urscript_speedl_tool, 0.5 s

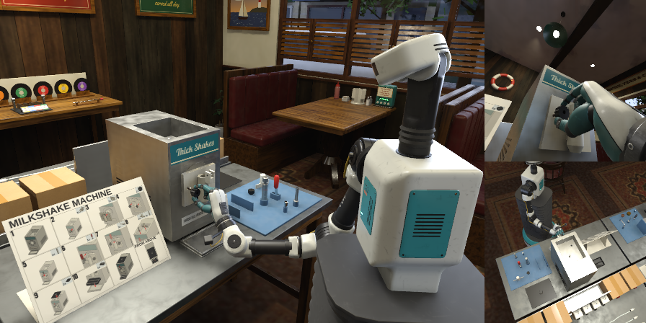R -138 546 1088, -74 0 67, 17 -97 19, 14, tips 19 26 124, 20 65 126, 6 45 63, -10 43 56, -22 42 51. Base. Camera 759, 1 36 93, 100 -3 0

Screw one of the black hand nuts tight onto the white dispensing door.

speedl(in_tool([-0.002, 0.002, 0.012, 0.00, -0.07, 0.00]), a=5)
rq_move(255)
set_thumb([0.000, 0.000, 0.000])
set_index([0.000, 0.000, 0.000])
set_middle([0.000, 0.000, 0.000])
set_ring([0.000, 0.000, 0.000])
set_little([0.000, 0.000, 0.000])
set_base([0.000, 0.000, 0.000])
